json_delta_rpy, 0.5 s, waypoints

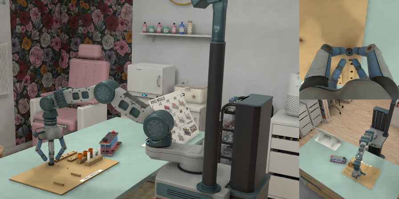R 717 165 896, 0 0 -100, 73 -68 -1, 34, tips 0 -27 157, 26 0 157, 0 27 157, -27 0 157. Base. Camera -502 1385 1522, 49 -85 -20, -86 -50 3

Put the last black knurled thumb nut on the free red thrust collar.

{"arm": {"position": {"x": -0.4, "y": -0.5, "z": -20.7}, "rotation": {"roll": 0.0, "pitch": -0.1, "yaw": 0.1}, "thumb": {"thumb_x": 0.0, "thumb_y": 0.2, "thumb_z": -0.1}, "index": {"index_x": -0.5, "index_y": 0.0, "index_z": 0.1}, "middle": {"middle_x": 0.0, "middle_y": -0.7, "middle_z": -0.1}, "ring": {"ring_x": 0.1, "ring_y": 0.0, "ring_z": -0.1}}}
